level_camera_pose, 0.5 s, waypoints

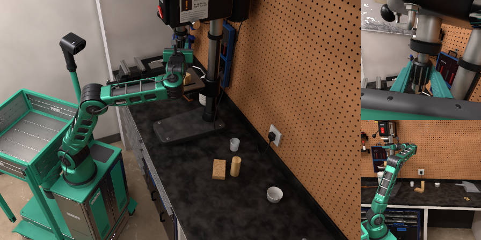R -2 766 1381, 9 9 99, 100 0 -9, 43. Camera 1329, -1 68 74, 100 1 0
R500691595509509599600500491043

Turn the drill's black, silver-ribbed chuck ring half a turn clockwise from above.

R500691595509509599600500491033
